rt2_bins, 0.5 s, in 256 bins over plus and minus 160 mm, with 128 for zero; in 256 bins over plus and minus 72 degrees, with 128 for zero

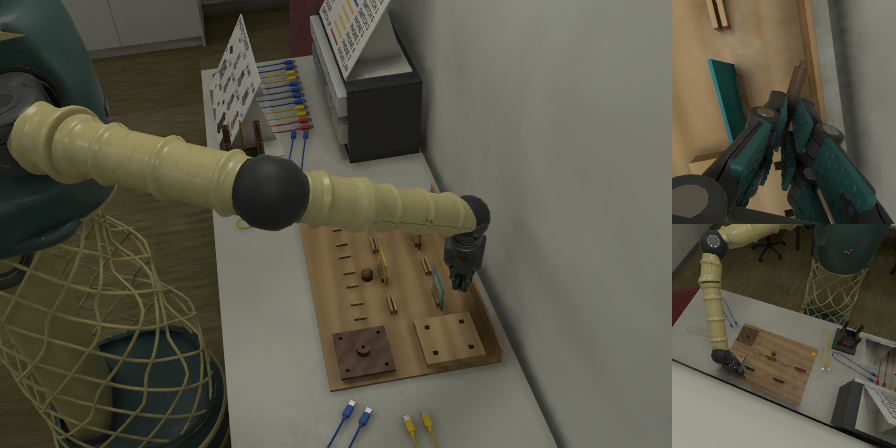R 874 -440 921, 10 14 -99, 83 -56 0, 8. Base. Camera 367 -1327 2068, 17 70 -70, 96 -29 -5

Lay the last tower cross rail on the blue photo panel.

0 93 190 155 128 127 140 254 128 128 128
